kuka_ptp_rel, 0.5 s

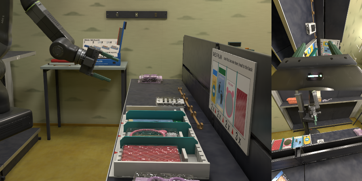R joints 57 24 116 21 -29 76, 254 -483 161, 35 -86 -38, 15 -35 93, 80. Torso joints 479. Base. Camera -819 -1061 342, 89 39 -22, 40 -92 0

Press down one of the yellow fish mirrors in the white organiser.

END
